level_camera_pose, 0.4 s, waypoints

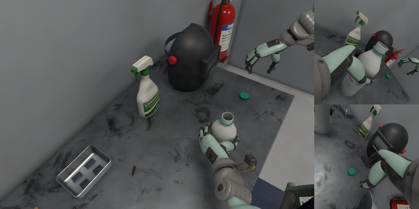R 379 590 672, 0 100 0, -99 0 11, 57, tips 15 11 124, 21 82 125, 4 83 125, -12 83 122. L 178 585 379, 57 42 71, 78 1 -63, 63, tips 15 -9 124, 20 -86 125, 4 -88 125, -13 -90 121. Camera 1571, -4 76 65, 100 6 0
R595647418500600500401500511057t500500500i500500500m500500500r500500500 L544646345557542571578501437063t500500500i500500500m500500500r500500500

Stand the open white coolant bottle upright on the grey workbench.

R595648418m500501500 L544646345557542571578501437048t503466493i500519499m501510498r500507500
